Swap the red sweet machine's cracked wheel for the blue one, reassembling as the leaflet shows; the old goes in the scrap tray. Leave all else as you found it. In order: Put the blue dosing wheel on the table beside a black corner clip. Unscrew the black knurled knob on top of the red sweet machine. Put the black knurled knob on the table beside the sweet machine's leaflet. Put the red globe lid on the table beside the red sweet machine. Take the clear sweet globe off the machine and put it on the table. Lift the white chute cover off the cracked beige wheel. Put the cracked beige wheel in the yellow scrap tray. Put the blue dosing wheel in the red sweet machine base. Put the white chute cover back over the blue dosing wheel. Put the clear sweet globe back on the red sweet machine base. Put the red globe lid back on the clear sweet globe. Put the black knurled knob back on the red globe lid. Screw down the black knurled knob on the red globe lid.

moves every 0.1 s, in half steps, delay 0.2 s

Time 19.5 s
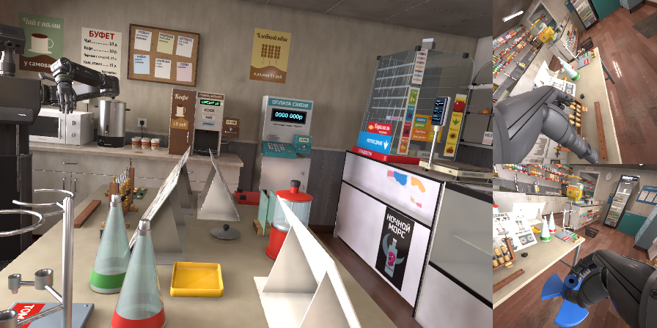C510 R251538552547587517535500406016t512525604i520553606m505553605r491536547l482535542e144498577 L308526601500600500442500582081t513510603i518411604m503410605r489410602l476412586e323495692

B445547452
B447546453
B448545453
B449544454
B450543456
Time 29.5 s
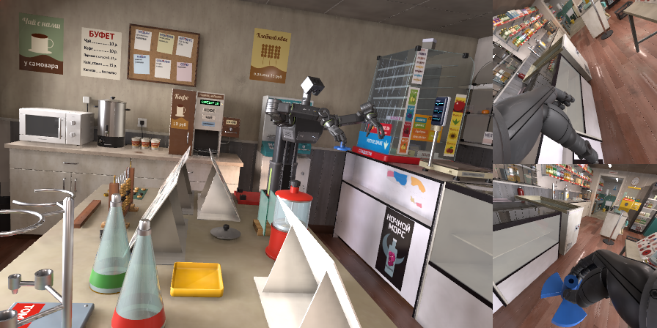C510 R644538723548587514528500404016t513524604i520553606m505552605r491536547l482535542e540498750 L704526768500600500449500586081t513510603i518411604m503410605r489410602l476412586e725495856

hold
Rt502519494 B502501498
B505502496
B507504493
B510505490
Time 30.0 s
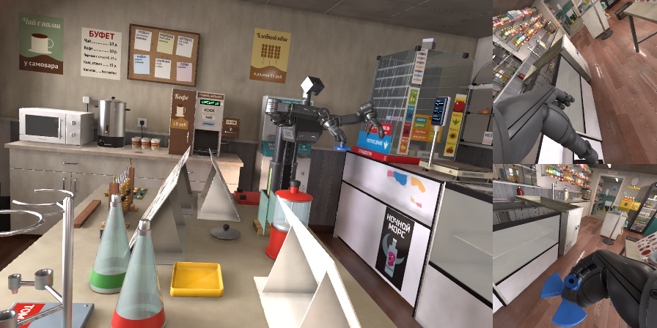C510 R644538722548587513527500404016t513524604i520553606m505552605r491536547l482535542e541498750 L704526766500600500450500586081t513510603i518411604m503410605r489410602l476412586e726495854

B514506487
B517508485
B519510483
B522510480
B525511477
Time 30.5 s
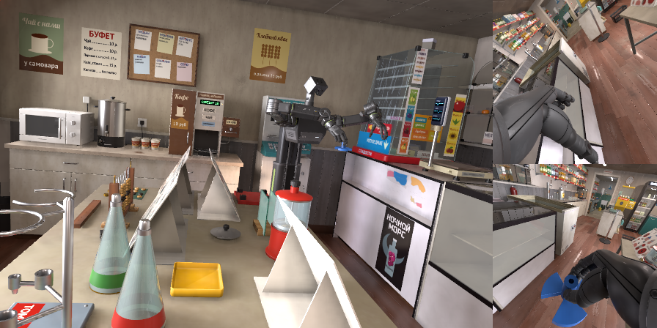C510 R644538715549587511522500403016t513524604i520553606m505552605r491536547l482535542e542498748 L707526756500600500454500589081t513510603i518411604m503410605r489410602l476412586e733495843

B528513474
B530514472
B533515470
B536516467
B538517465
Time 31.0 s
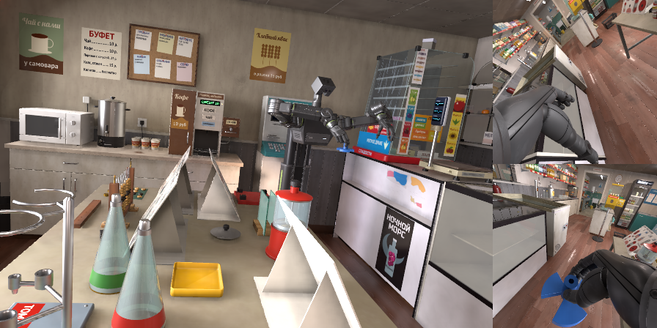C510 R643538701550587506512500401016t513524604i520553606m505552605r491536547l482535542e545498744 L709526736500600500463500593081t513510603i518411604m503410605r489410602l476412586e744495819

B540518463
B543519461
B545520459
B546521457
B548522455
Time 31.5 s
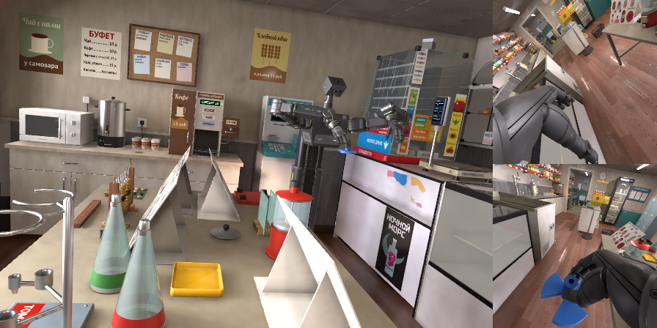C510 R638538682550587499498500400016t513524604i520553606m505552605r491536547l482535542e548498738 L709526706500600500477500597081t513510603i518411604m503410605r489410602l476412586e756495783

B551522454
B553523452
B554523451
B555524450
B556524449
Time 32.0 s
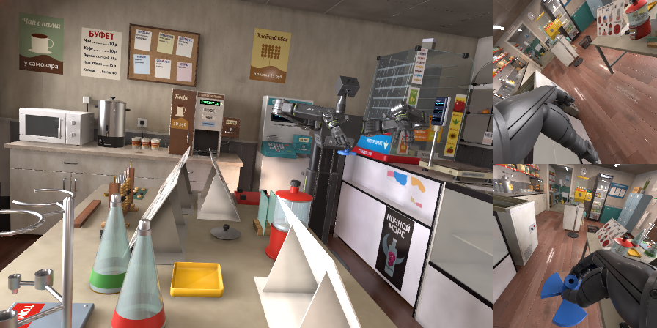C510 R629538659549587490480500402016t512524604i520553606m505552605r491536547l482535542e550498730 L704526669500600500495500600081t513510603i518411604m503410605r489410602l476412586e763495737

B557525447
B558525446
B559526446
B560526446
B561526445
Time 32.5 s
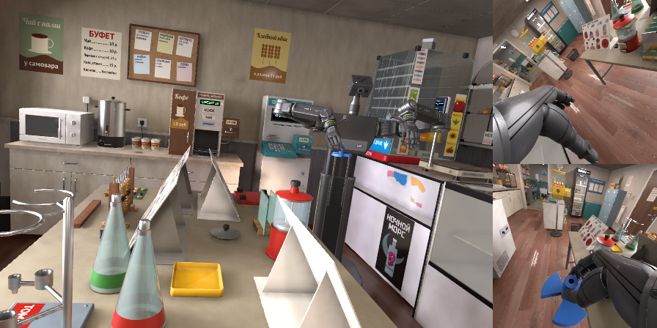C510 R614538635546587480460500408016t512524604i520553606m505552605r491536547l482535542e552498722 L689526631500600500515500599081t513510603i518411604m503410605r489410602l476412586e761495685

B561526444
B561526444
B561526444
B561526445
B561526445
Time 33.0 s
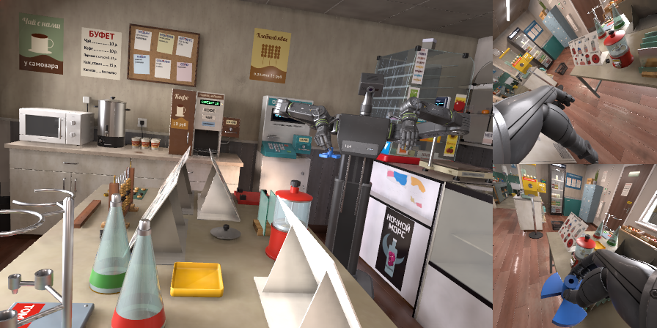C510 R593538614540587471441500419016t512524604i520553606m505552605r491536547l482535542e551498712 L666526593500600500536500593081t513510603i518411604m503410605r489410602l476412586e748495631

B560526445
B559525445
B559525446
B558525447
B557525448
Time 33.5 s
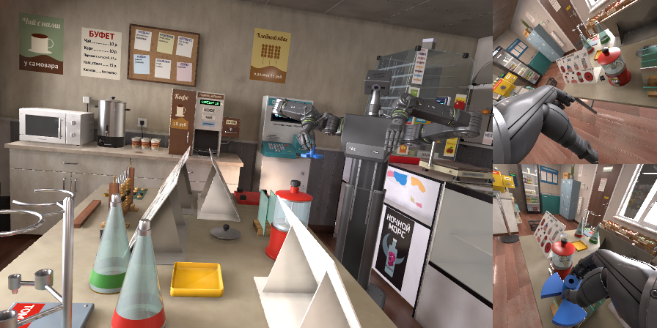C510 R569538598533587463426500433016t512524604i520553606m505552605r491536547l482535542e548498703 L635526563500600500555500584081t513510603i518411604m503410605r489410602l476412586e723495582

B556524449
B554524450
B553523452
B552523453
B550522454
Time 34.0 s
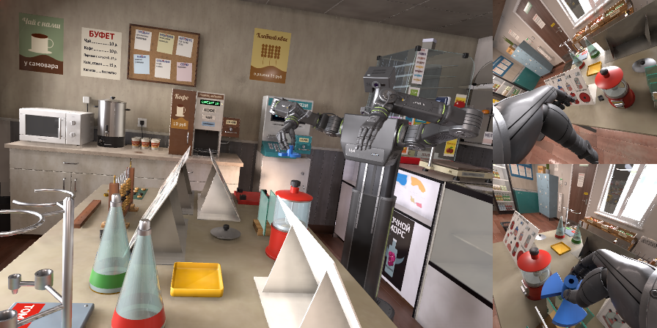C510 R544538588525587457414500449016t512524604i520553606m505552605r491536547l482535542e544498695 L602526541500600500570500571081t513510603i518411604m503410605r489410602l476412586e692495543

B547521456
B546520458
B544519460
B542519462
B539518464
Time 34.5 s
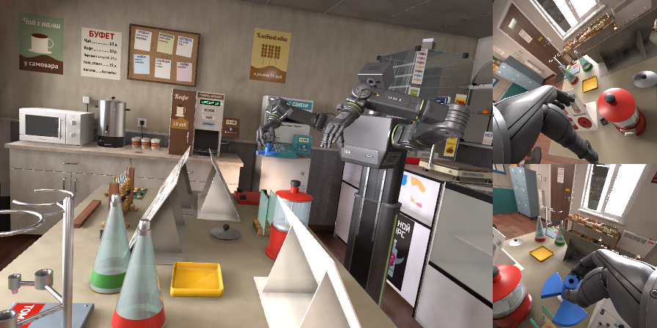C510 R521538584518587453407500464016t512524604i520553606m505552605r491536547l482535542e539498689 L571526527500600500581500558081t513510603i518411604m503410605r489410602l476412586e660495514

B537517466
B534515468
B532514471
B529514473
B526513475
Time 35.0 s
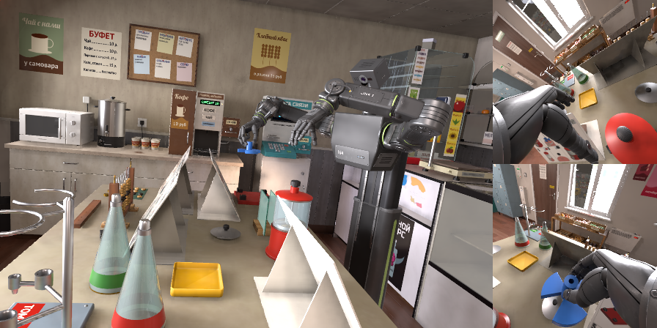C510 R503538583512587452403500476016t512524604i520553606m505552605r491536547l482535542e534498685 L545526521500600500588500548081t513510603i518411604m503410605r489410602l476412586e632495496

B524511478
B521510481
B518508483
B515507486
B512506489
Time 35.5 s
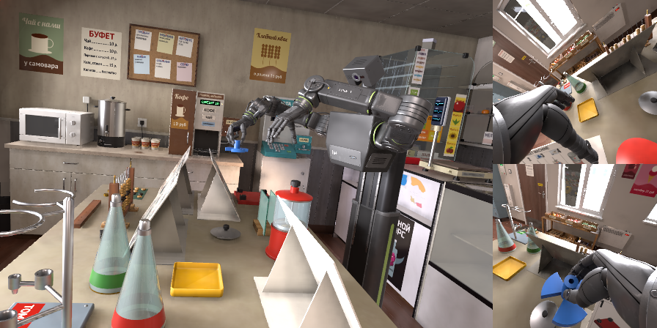C510 R491538584508587451401500485016t512524604i520553606m505552605r491536547l482535542e532498683 L528526518500600500592500540081t513510603i518411604m503410605r489410602l476412586e614495487

B509505491
B507503494
hold
hold
hold
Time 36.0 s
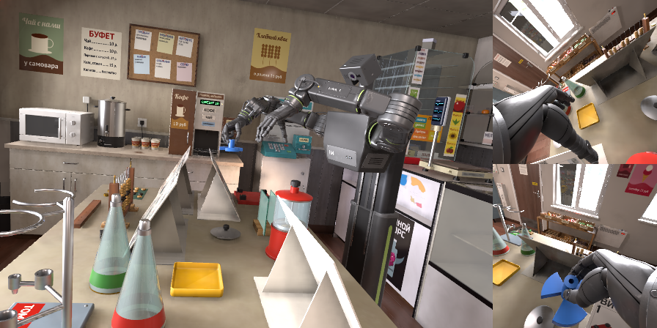C510 R488538584506587451401500487016t512524604i520553606m505552605r491536547l482535542e530498682 L523526517500600500593500538081t513510603i518411604m503410605r489410602l476412586e607495483

hold
hold
hold
R508514516
R516532534500502500500
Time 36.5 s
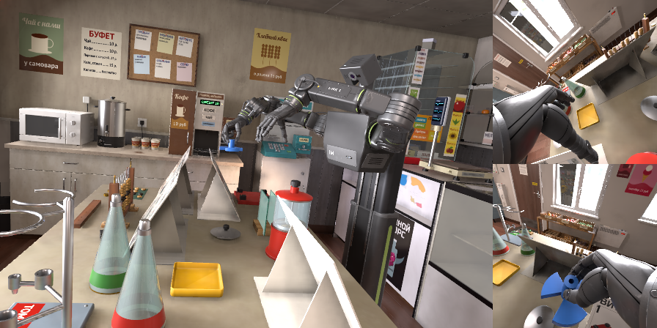C510 R488538584506587451401500487016t512524604i520553606m505552605r491536547l482535542e530498682 L523526518500600500593500538081t513510603i518411604m503410605r489410602l476412586e607495484

R528556560501506502500
R537574578501508502500
R543584588503510501500
R548590592503512501500
R550592592503512501500
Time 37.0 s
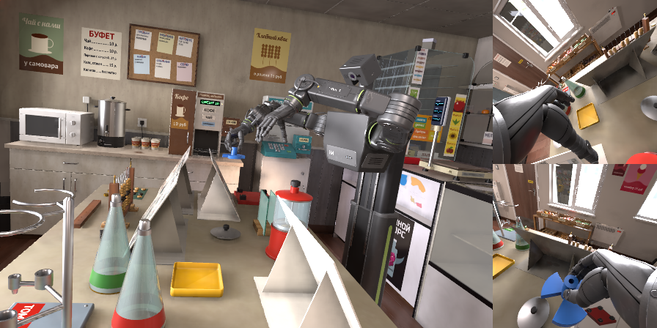C510 R494550597503587451400499491016t512524604i520553606m505552605r491536547l482535542e536505694 L523526518500600500593500538081t513510603i518411604m503410605r489410602l476412586e607495484

R551594591503512501500
R552598586503514501500
R549600585504514500500
R546604580504514500500
R545606576503512501500
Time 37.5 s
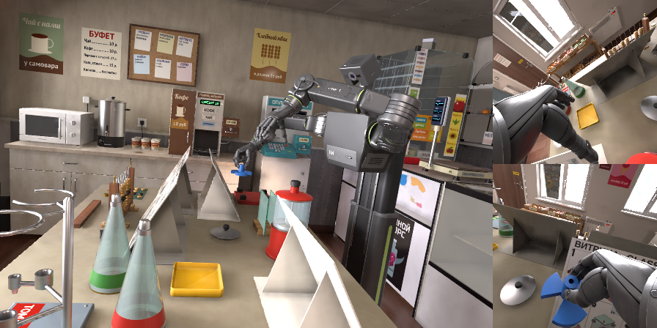C510 R505574618497588453400498502016t512524604i520553606m505552605r491536547l482535542e548516708 L523526518500600500593500538081t513510603i518411604m503410605r489410602l476412586e607495484

R551610571502512499500
R555610565502510499500
R557608555503508501500
R554604545503506501500
R540596530t504519493m500494497
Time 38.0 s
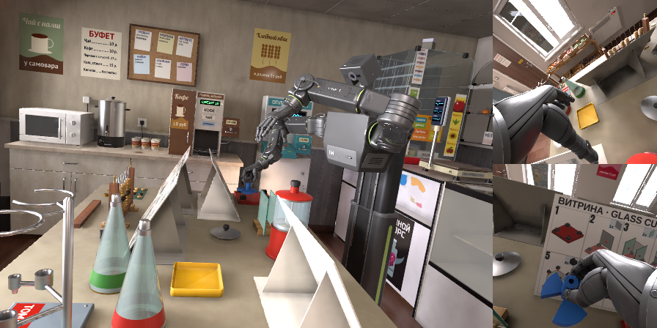C510 R514596632493589454401497510016t512524604i520553606m505552605r491536547l482535542e557522714 L523526518500600500593500538081t513510603i518411604m503410605r489410602l476412586e607495484

R525588515
R513580505
R507568501
R504552500
R503534501
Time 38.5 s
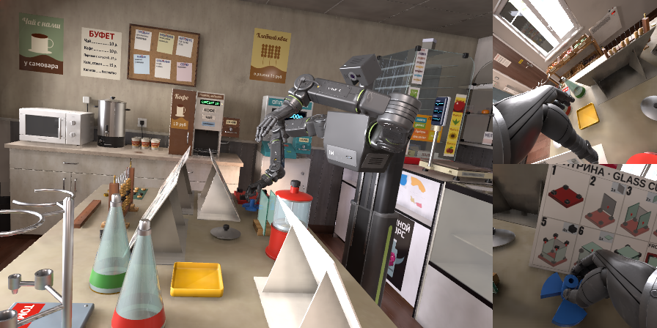C510 R519616636492589455401497511016t513524604i520553606m505552605r491536547l482535542e552529709 L523526518500600500593500538081t513510603i518411604m503410605r489410602l476412586e607495484

R503518501
hold
hold
hold
Rt501510498i499493498m500497499 L513502505500512500500e512496497
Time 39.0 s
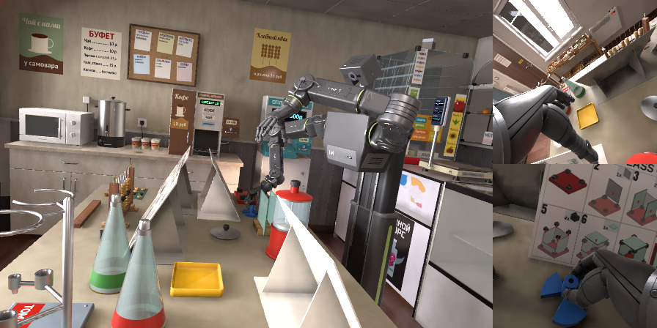C510 R520620636492589455401497511016t513524604i520553606m505552605r491536547l482535542e551532707 L523526518500600500593500538081t513510603i518411604m503410605r489410602l476412586e607495484

Rt501500500i500499500m500499500 L527504511501524497500e527488492
R503496501t500499500i500501500m500501500 L542508518500544496500e543482489
R504492503t500499500i500502500m500502500 L548508522502560495500e546494485
R504478509t500499500i500502500m500503500 L549510524501570493500
R504460518t500498500i500503500m500503500 L545510525501576493500
R506444528t500492500i500509499m500509500r500499503l500499503 L542510524500578491500
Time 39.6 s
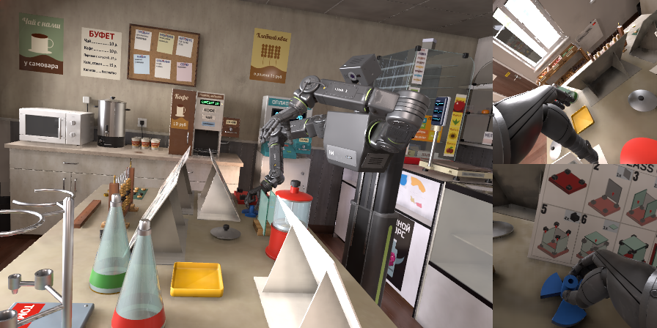C510 R520620636492589455401497511020t513522604i520555606m505554605r491536547l482535542e551531708 L530527521503600500599497510081t513510603i518411604m503410605r489410602l476412586e615493481

R505436529t500489500i500512499m500512500 L540510523500578491500
R500438513501494502500r500498506l501498505 L537510522498578492500
R490442489504484503500i500504500r500500503l500499502 L534512520498580492500
R480440457509466505500m500502500r500500503l501498503 L530512517497580493500e487510501
R473432433514450507500r500500502 L527514516497580493500
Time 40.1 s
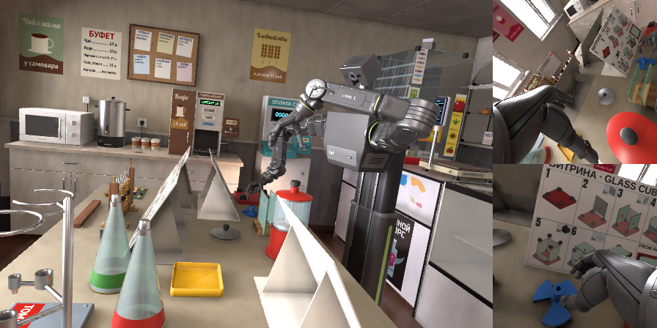C510 R520608641493589455401497510043t513512604i520568605m505566605r491534551l482534547e560523715 L538530526508600495588491454081t513510603i518411604m503410605r489410602l476412586e617499479

R474428422518438509500l501499502 L527518516495578494500e478504506
R480426419518434514500r500500502l500500501 L528520518495578494500e478486510
R488430424517430517500 L527524516494578496500e479476512
R496430427515430517500r500500501l500501501 L529528515492578497500e479464516
R503432432511428519500r500499501 L527534516493574499500e479468516
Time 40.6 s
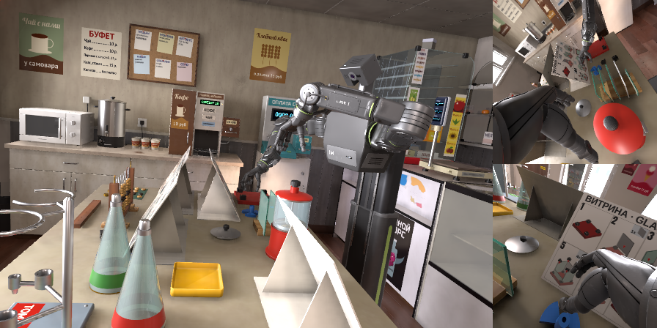C510 R515592624504594467407491464044t513510604i520567605m505567605r491535555l482532549e555521713 L545534530506599486540484410081t513510603i518411604m503410605r489410602l476412586e614497480

R510434436509428520500 L525538515493568499500e477472517
R518434439508428521500 L518540509495554498500e478480515
R523434441507430523500 L513540505496540500500e482482513
R528436443502430523500 L507540501497522499500
R534438440500430524500 L504538500500510500500
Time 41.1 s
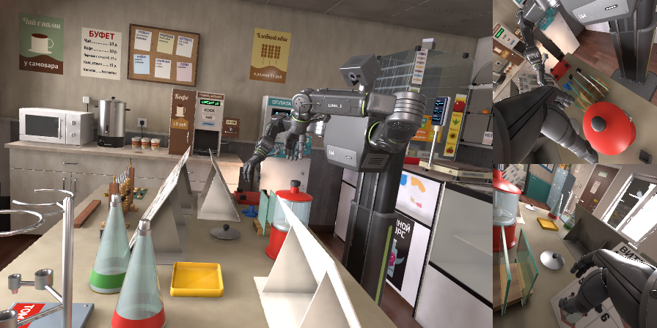C510 R516579612505597476437485424044t513510604i520567605m505568605r492534556l482533550e548515708 L548542532499598480497480402081t513510603i518411604m503410605r489410602l476412586e610492483

R534442431498430523500 L504528500
R532448423497430521500
R529456416495436518500
R526464415492444517500
R523474427493458512500
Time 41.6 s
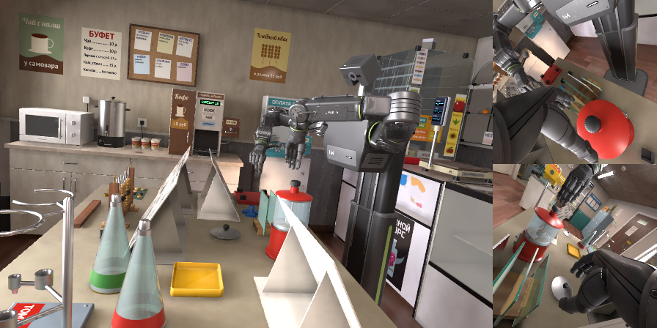C510 R522566597499597478487478403044t513510604i520567605m505568605r492534556l482533550e538508698 L549548532498598479490479403081t513510603i518411604m503410605r489410602l476412586e609493483

R517482446495472509500
R512490470497486504500
R507494488
R504498498498498501500
hold
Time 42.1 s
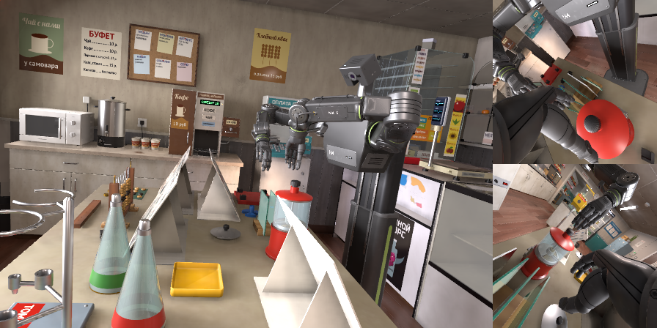C510 R526562584499597474513475404044t513510604i520567605m505568605r492534556l482533550e532507689 L549548532498598479490479403081t513510603i518411604m503410605r489410602l476412586e609493483

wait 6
L503498501
hold
hold
hold
Li501500500r500507501l500501501
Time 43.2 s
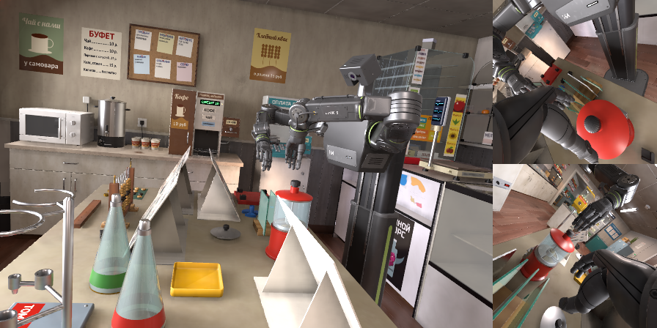C510 R526562584498596474514474404044t513510604i520567605m505567605r492534556l482533550e532507689 L549548532498598479490479403081t513510603i518411604m503410605r489410602l476412586e609493483

Lm501500500r500532497l501517506
Li502500500m502500500r501553476l505544499
Lr502546460l506552476
Lr501523459l504535460
Lr501504476l501511469
Ll500499486
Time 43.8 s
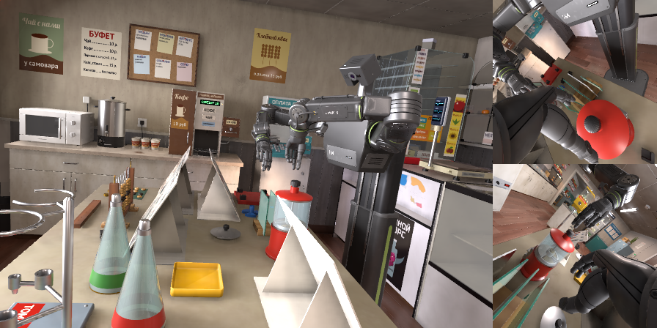C510 R526562584498596474514474404044t513510604i520567605m505568605r492534556l482533550e532507689 L549548532498598479490479403081t513510603i520411604m505411605r491467565l482468566e609493483

Lr500499497l500500496
L504506500500504500500t500495501i500508501m500506500l501500497
L506516499500514500500t500489501i500514501m500511500r500500499
L507530497498524501500t500488501i500513500m500512500
L507542497498534501500t500488500i500511500m500512500
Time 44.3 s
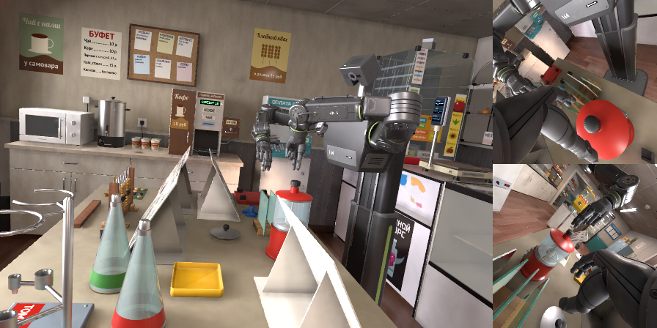C510 R526562584498596474514474404044t513510604i520567605m505567605r492534556l482533550e532507689 L549549532498598480488479403075t513505604i520419606m505416605r491466556l482467551e609494483

L507548497500536500500t500490500i500505500m500510500
L506548499500536500500t500495500i500504500m500505500e478514506
L504540500500528500500t500495500e480500509
L503532501500518500500t501483498i500509499m500507498r500500498l500500498e485492509
L503520501t500496500i500503500m500503500r500501500l500500499
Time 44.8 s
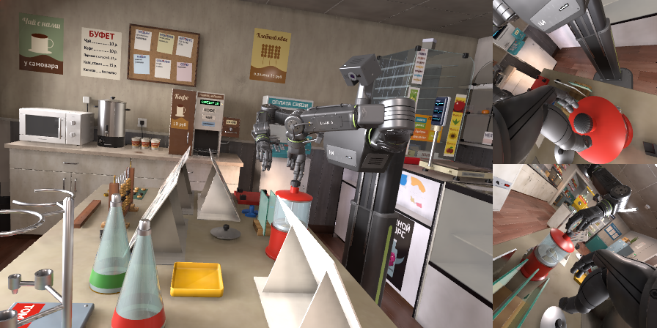C510 R526562584498596474514474404044t513510604i520567605m505568605r492534556l482533550e532507689 L550559532493598481464479409050t513492605i520430605m505429605r492466555l482467550e605497484

Lt500503500i500498500m500500501r500500501
Lt499507501m500497501l500500501
hold
Lt500502500
hold
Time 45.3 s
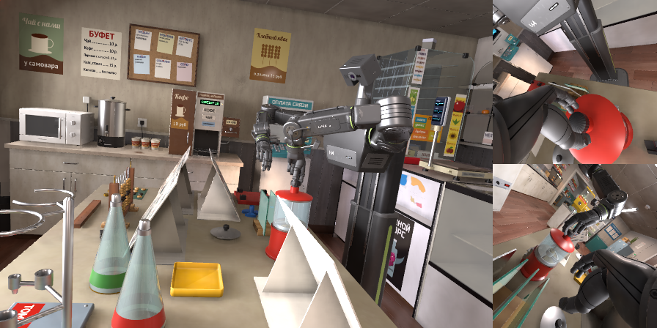C510 R526562584498596474514474404044t513510604i520567605m505567605r492534556l482533550e532507689 L550562532492598481461479410048t512491605i520430605m505430605r492466556l482467550e604496485

Lt500494500i500506500m500506500
Lt500488500i500511500m500512500
Lt500488500i500512500m500512500
Lt500489500i500512500m500512500
Lt500499499i500509500m500508500
Lt501493498i500500499m500503498r500500499l500500499
Lt501484496i499501499m500505497r500500497l500500498
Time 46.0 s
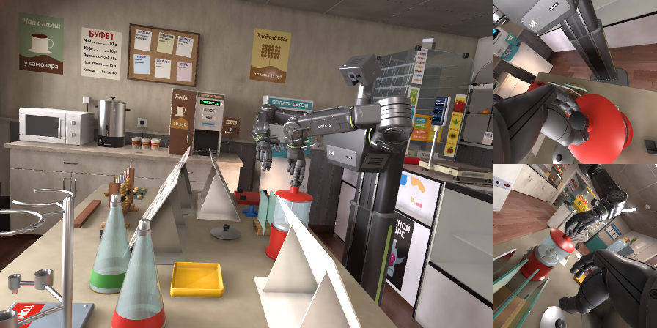C510 R526562584498596474514474404044t513510604i520567605m505567605r492534556l482533550e532507689 L550562532492598481461479410028t512484605i520443606m505442606r492466556l482467550e604496484

Lt502478494i499503498m500506496l501500498
Lt501480495i499505498l501500498
L501498502t501480495i499508498m499510497r500500498l501499498
L501498502499500503500r500500498
Lr500500498l500500498
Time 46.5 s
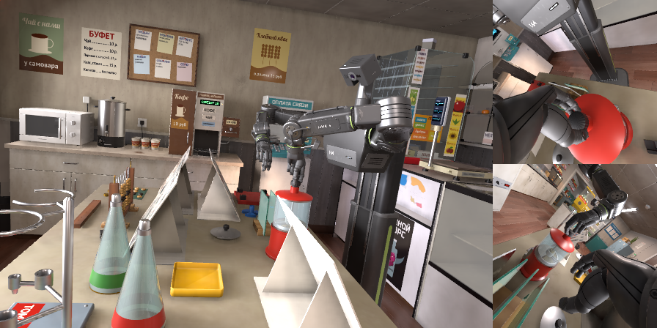C510 R526562584498596474514474404044t513510604i520567605m505567605r492534556l482533550e532507689 L550562531492598481461479410027t513482604i520443605m505442605r492466553l483467547e604497484

Lr500500498l500500498
L501500502500498500500t501484496i499506499m500509497r500500498
L501498502500488500500t501486497i499505499m500508497r500500498l500500498
L499498503500472500500t501485497i499506499m500509497r500499498
L499498503500444500500t501483496i499507498l500499499e521492492
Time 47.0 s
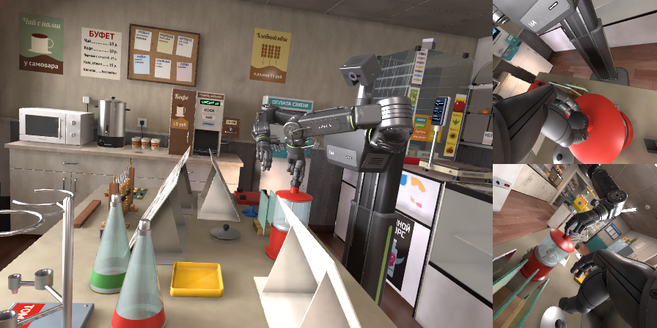C510 R526562584498596474514474404044t513510604i520567605m505567605r492534556l482533550e532507689 L550562531492598481463479410027t513482604i520443605m505442605r492466550l482466545e604497484

L496498502500408500500t500486497i499505499m500508498r500499499l500499499
L496500502500382500500t500484496i499506498m500508497r500499499e547476487
L496500500501368502500t500485497i499505499l500499499e550484485
L495498498501364502500t500484496i499507498m500509497e548496484
L495498498501362502500t500482496m500510497r499499499e538502487
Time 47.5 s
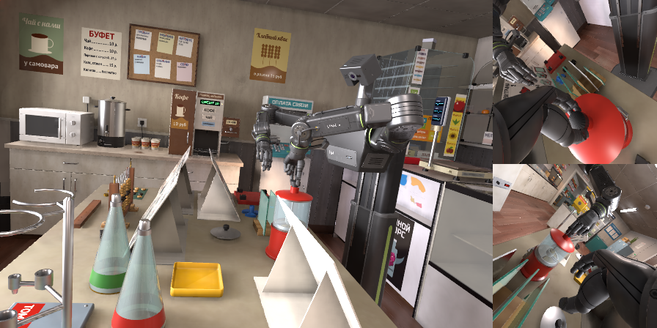C510 R526562584498596473514474404044t513510604i520567605m505567605r492534556l482533550e532507689 L550562532506598479528479406027t513482605i520443605m505442605r492465548l482465543e612493482

L496498495501362502500t500481495i499508498e525502493
L497498495501362502500
L497498495501362502500
L499498494501362502500
L501498493501362502500e457476522
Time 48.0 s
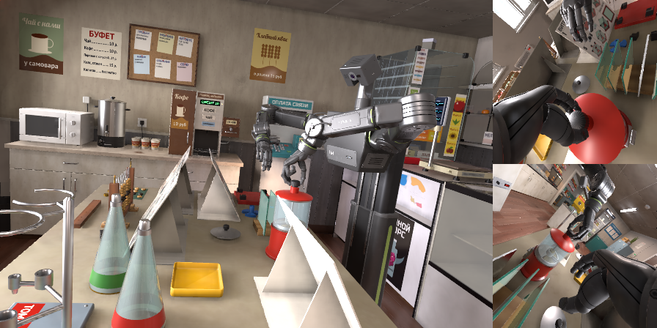C510 R526562584498596474514474404044t513510604i520567605m505567605r492534556l482533550e532508689 L549562531521598495595479477027t513482605i521443605m506442605r491464547l482465543e617493480

L501500493501362502500e445464533
L503500492501362502500e434452547
L504500494500362500500e430436562
L506498495500362500500e429422580
L508498494499362498500e434418591
